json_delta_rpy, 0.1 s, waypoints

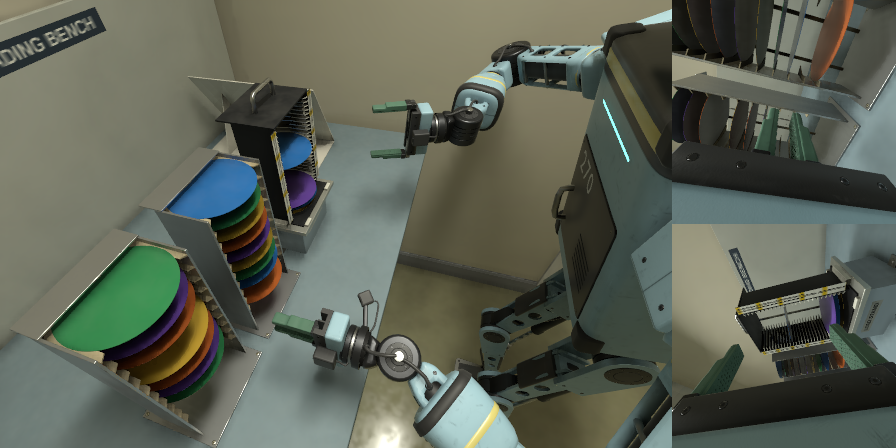R 505 -141 260, 93 37 0, 0 0 -100, 110. L 562 318 145, 100 -1 0, 0 0 -100, 16. Base. Camera 361 543 694, 24 -64 -73, -95 -31 -4

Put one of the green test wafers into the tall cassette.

{"right": {"position": {"x": -1.2, "y": 0.1, "z": -0.2}}, "left": {"position": {"x": 0.9, "y": 51.5, "z": -2.0}, "rotation": {"roll": 0.3, "pitch": -0.1, "yaw": -0.7}}, "base": {"forward": 0.3, "left": -0.3, "turn_left": 0.0}}
